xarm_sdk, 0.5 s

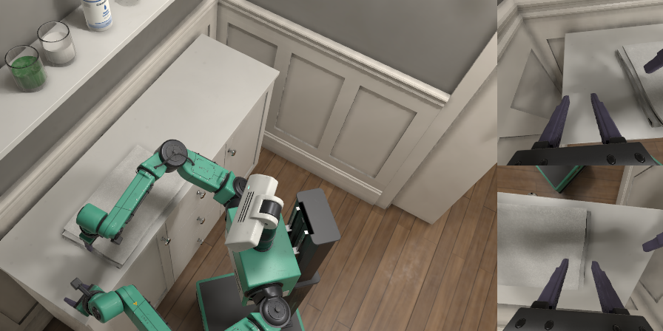R 541 -180 92, 12 -13 -98, 70 71 0, 45. L 625 -35 63, 50 -50 -71, -71 -71 0, 41. Camera 333 463 1517, -21 -49 -85, -96 25 9
right.set_servo_cartesian([541.4, -179.6, 92.2, -179.8, 10.1, 135.3])
right.set_gripper_position(475)
left.set_servo_cartesian([624.7, -35.5, 63.4, -180.0, -45.1, -44.9])
left.set_gripper_position(440)

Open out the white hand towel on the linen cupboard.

right.set_servo_cartesian([544.1, -188.8, 34.3, -179.8, 10.1, 135.3])
left.set_servo_cartesian([624.9, -35.5, 63.3, -180.0, -45.1, -44.9])
